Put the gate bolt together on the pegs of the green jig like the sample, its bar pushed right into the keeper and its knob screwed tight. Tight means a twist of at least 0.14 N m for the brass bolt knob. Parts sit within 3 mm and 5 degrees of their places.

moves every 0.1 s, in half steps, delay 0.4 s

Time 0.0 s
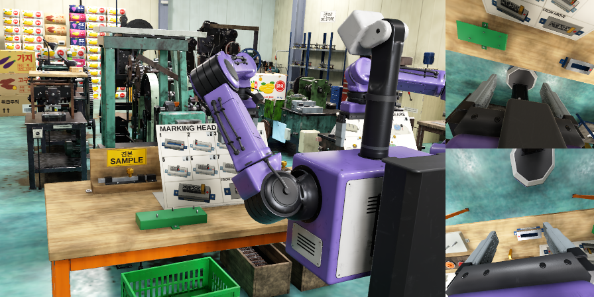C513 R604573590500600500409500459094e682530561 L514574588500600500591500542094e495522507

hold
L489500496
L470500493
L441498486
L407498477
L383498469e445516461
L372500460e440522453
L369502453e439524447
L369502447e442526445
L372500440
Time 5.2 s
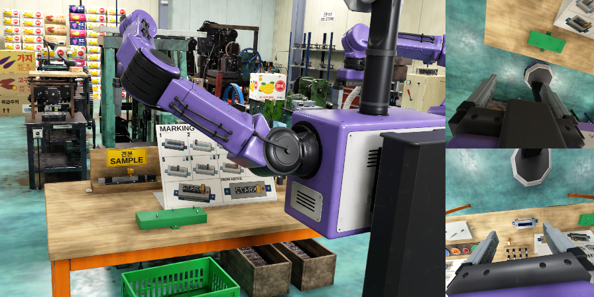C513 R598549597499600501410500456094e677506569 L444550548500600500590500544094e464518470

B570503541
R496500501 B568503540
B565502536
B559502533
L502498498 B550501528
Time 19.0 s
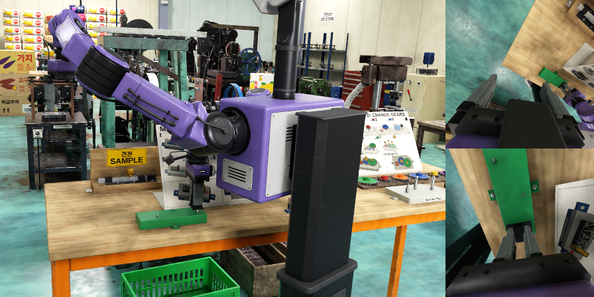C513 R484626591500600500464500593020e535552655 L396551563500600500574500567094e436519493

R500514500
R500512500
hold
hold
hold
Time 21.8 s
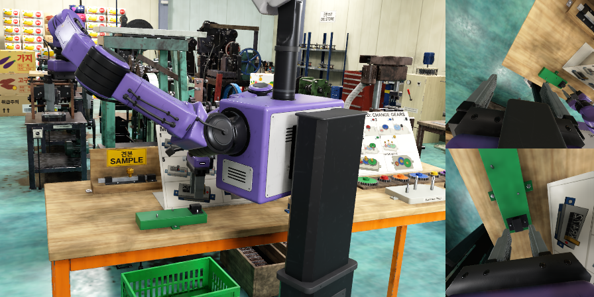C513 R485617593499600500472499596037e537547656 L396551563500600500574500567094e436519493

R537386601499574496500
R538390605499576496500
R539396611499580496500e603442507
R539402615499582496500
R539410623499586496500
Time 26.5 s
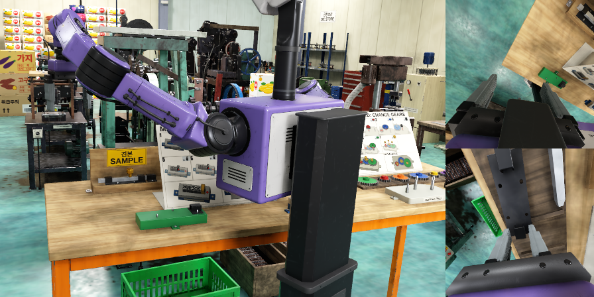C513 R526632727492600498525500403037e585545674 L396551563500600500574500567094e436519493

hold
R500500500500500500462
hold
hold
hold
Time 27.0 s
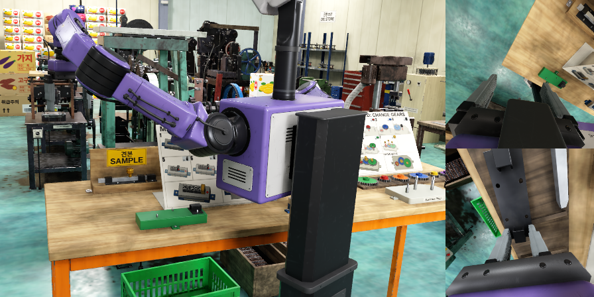C513 R526634727492600498525500403037e585546674 L396551563500600500574500567094e436519493

R500496500
R500478500
R502452502
R504412499e525466494
R505378495500496500500
R501354492500480500500
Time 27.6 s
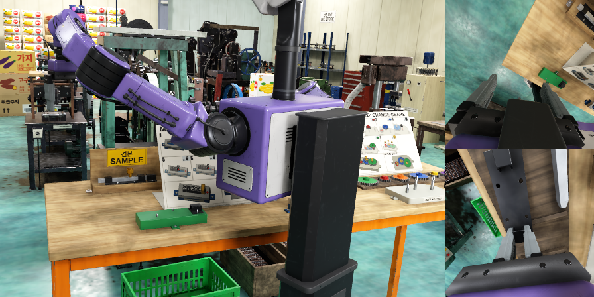C513 R526634727492600498525500403021e585546674 L396551563500600500574500567094e436519493

R496344488500458498500
R484344478500432498500
R474348466501410496500
R459358448501392496500e488462488
R450368433503380495500
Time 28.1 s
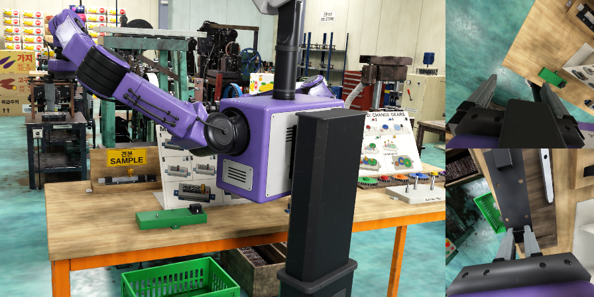C513 R526616726492600498529500404021e589540673 L396551563500600500574500567094e436519493

R447378424504372497500
R446384420504368497500
R447390415504366497500
R449396415504366499500e474472488
R449402411504366499500e474478490
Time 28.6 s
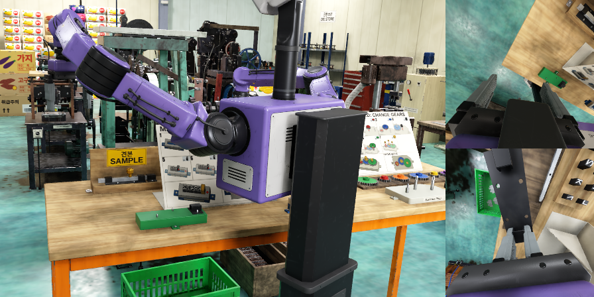C513 R520589719496600495579500439021e589531670 L396551563500600500574500567094e436519493

R450408405502366502500
R449414401502366502500
R448420397502366502500
R445428389504366501500
R444434384505368503500e464486490
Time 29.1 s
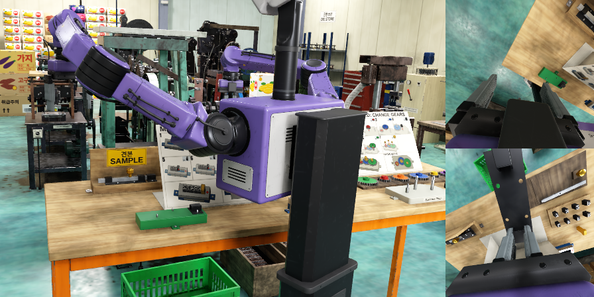C513 R510569703501600496597500523021e585525668 L396551563500600500574500567094e436519493

R443442376503370504500e460490490
R444450367501376504500e456494491
R444464361501384504500
R444480355499396504500
R443500353498418502500
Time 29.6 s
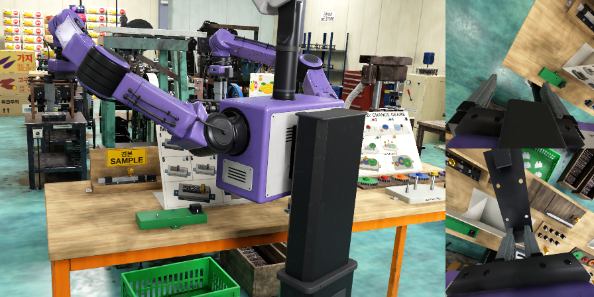C513 R500554682502600499543500590021e579521665 L396551563500600500574500567094e436519493

R445514353498442502500
R449532354e441506486
R454546358498484502500
R459560361
R462572366
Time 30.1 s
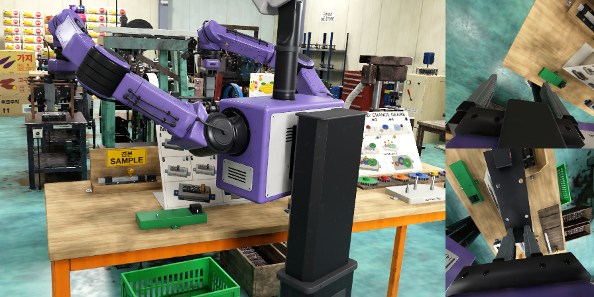C513 R489550655501600500474500597021e570520663 L396551563500600500574500567094e436519493

R466582370
R471592375
R478598380e439534484
R483604385e436540482
R488608389e436544480
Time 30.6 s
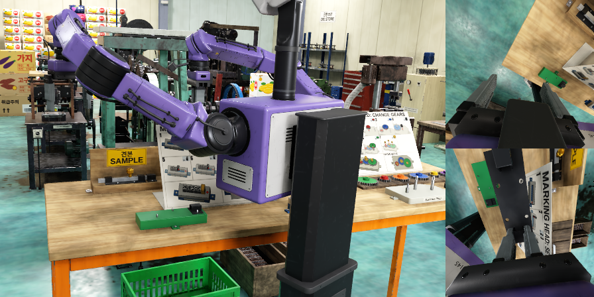C513 R480561626501600500463500593021e556522659 L396551563500600500574500567094e436519493

R488612391e433546475
R490616392e434548470
R491618398e434552466
R492626414e440562469
R491634435e447570474
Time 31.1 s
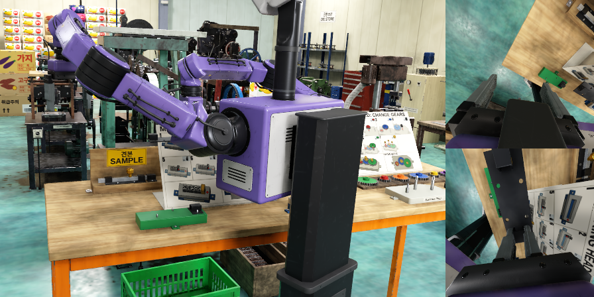C513 R477579606501600500463500593021e546527656 L396551563500600500574500567094e436519493

R495644458e461578486
R498642476e472578492
R500626490e484572499
R502602498e490560500
R502572502500502502500e496544503
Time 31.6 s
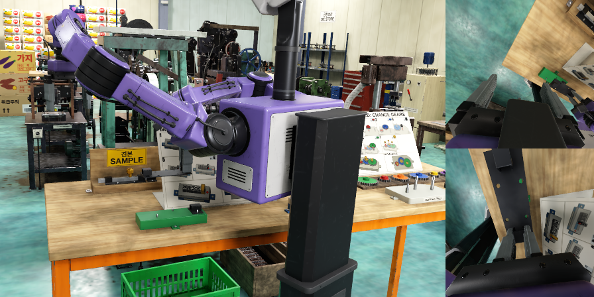C513 R475602589501600500463500593021e534537650 L396551563500600500574500567094e436519493

R502548502
R500526502
hold
R500504500
hold
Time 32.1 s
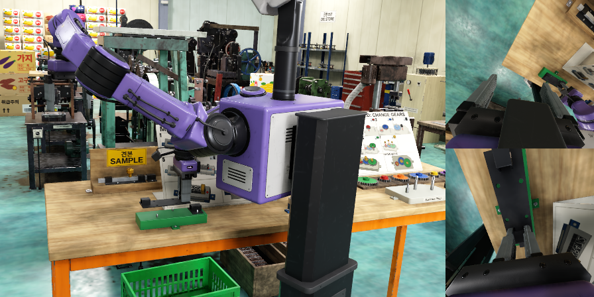C513 R475623587501600500464500593021e530550649 L396551563500600500574500567094e436519493

hold
hold
R502504500
R502508500
R502510500
hold
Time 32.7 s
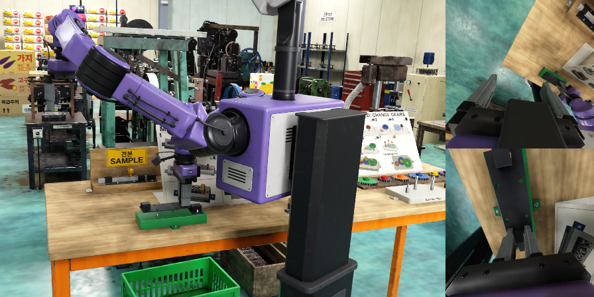C513 R475626587500600500464500593021e529552649 L396551563500600500574500567094e436519493

hold
hold
hold
hold
R500502500498500502500
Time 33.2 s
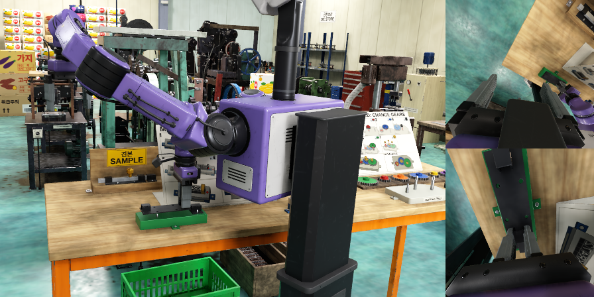C513 R475627587500600500464500593021e529552649 L396551563500600500574500567094e436519493

R500504502
R500508502
R500510500500500502500
R500510498
R500510498
R500510498
R500510500
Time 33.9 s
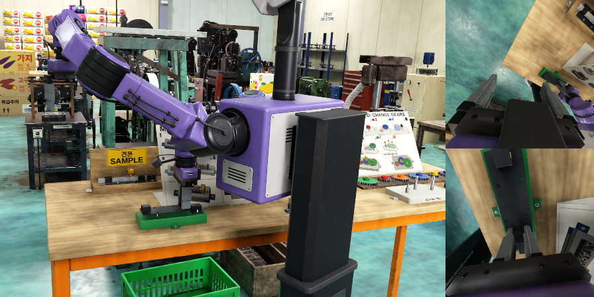C513 R475628587500600500464500593021e529553649 L396551563500600500574500567094e436519493

R500510500
R500508500
R500506500
hold
hold
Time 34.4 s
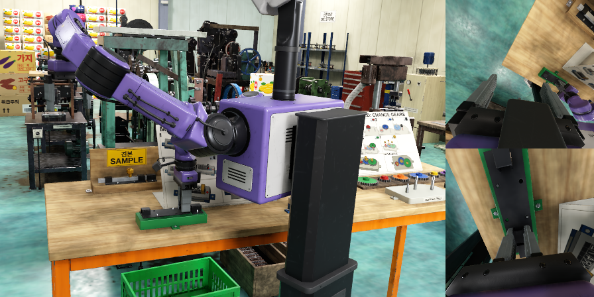C513 R475631587500600500464500593021e529554648 L396551563500600500574500567094e436519493

R500498500
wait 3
R500500500500500500515
hold
hold
R502486502
R502466502500502500500
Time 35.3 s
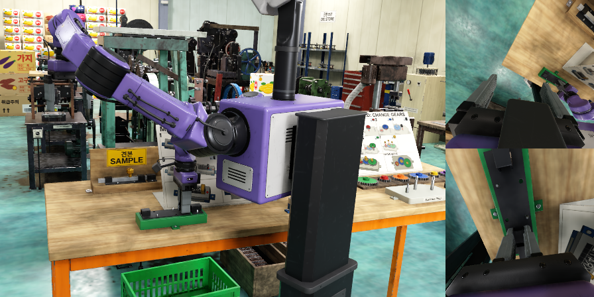C513 R475631587500600500464500593021e529555648 L396551563500600500574500567094e436519493

R508430509500510500500
R517400517500520500500e525430518
R536386537500532500500e549422537
R558388557500540500500
R577398574500546500500
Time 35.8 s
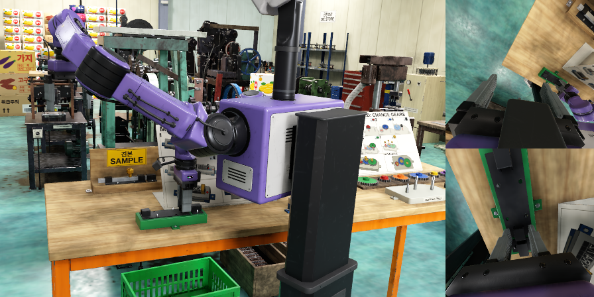C513 R475627587500600500465500594036e529552649 L396551563500600500574500567094e436519493

R587404585500548498500
R594412588500552498500e623428555
R596416588500556498500e631436547
R598420589500558498500e641448541
R598422591500560498500
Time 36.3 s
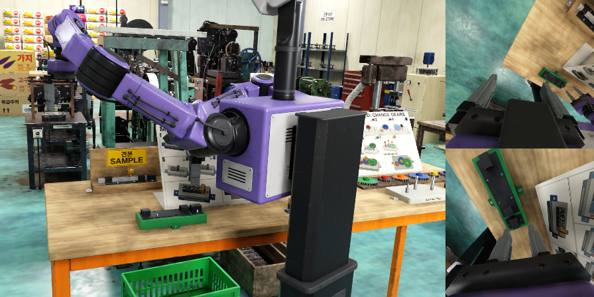C513 R485607598499600500489500599036e543536658 L396551563500600500574500567094e436519493

R597424593500562498500
R595422594499564496500
R595424596499566496500
R598424599499568496500e655490491
R600428603500570498500e654506485
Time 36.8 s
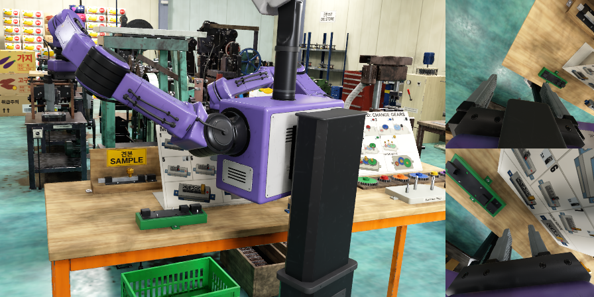C513 R501593613498600500522500597036e564527665 L396551563500600500574500567094e436519493

R601432605500570498500e647518480
R599438605500572498500e634526474
R599442605500572498500e619534470
R599448605501572496500e607544472
R599454607501574496500
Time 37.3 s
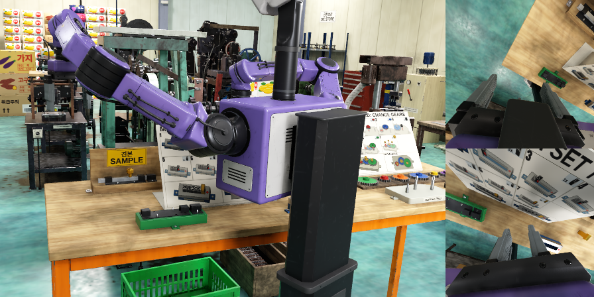C513 R519579632499600500562501579036e594523666 L396551563500600500574500567094e436519493

R600464613501574496500
R599472617500574498500
R597482622500572498500
R597490622500572498500
R594504624500572498500
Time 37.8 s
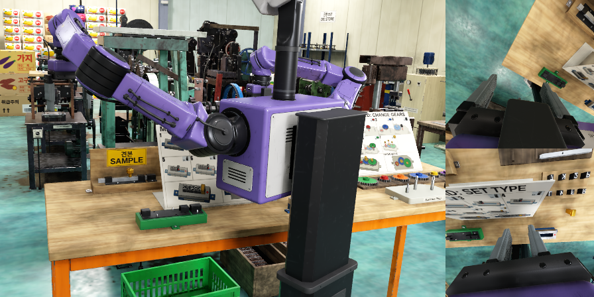C513 R538568653499600500591500542036e618530661 L396551563500600500574500567094e436519493

R592518627502572498500
R586536628502570498500
R580552627502570498500
R571568622500568498500
R564580617500568498500
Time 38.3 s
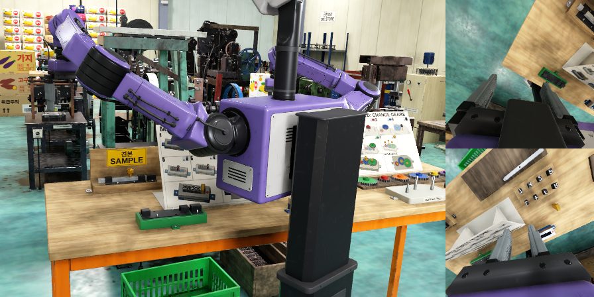C513 R555565675499600499600501496036e630542657 L396551563500600500574500567094e436519493

R555594609502564498500
R547604602502562498500
R537618591502560498500
R530626584502558498500
R521634578502556498500
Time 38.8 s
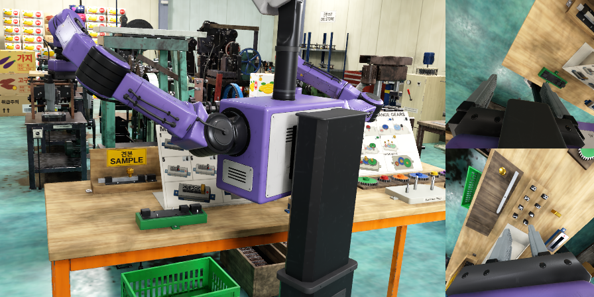C513 R569576699499600499588500453036e634552655 L396551563500600500574500567094e436519493

R516640572504552499500
R510642563504550499500
R509640553504544499500
R506626537502536500500e475492520
R504608524502528500500
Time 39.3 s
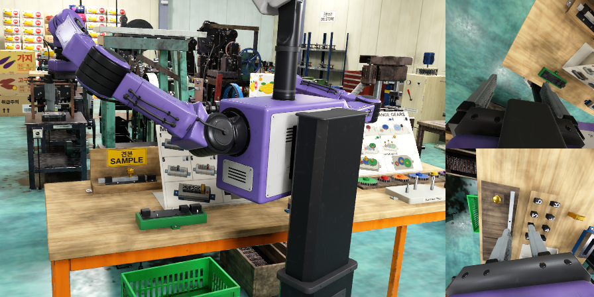C513 R575598715500600498564499423036e633554656 L396551563500600500574500567094e436519493

R502582512
R501558506
R501540504
R500528502502502500500
R500520500
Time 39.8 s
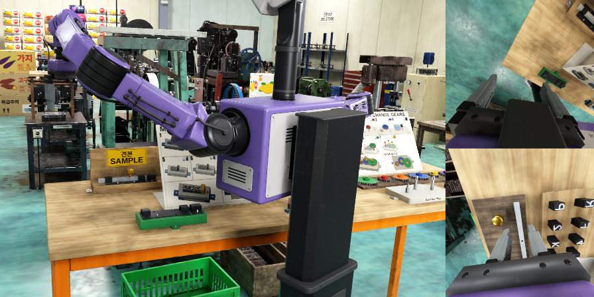C513 R576622723500600499542499409036e628551660 L396551563500600500574500567094e436519493

hold
hold
hold
R500500500
hold
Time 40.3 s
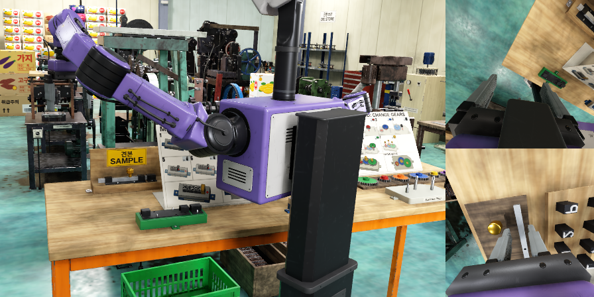C513 R576629724500600500539499408036e626551661 L396551563500600500574500567094e436519493

R500500500500500500497
R500506500
R500512498
R500524498
R500534500
R502534500
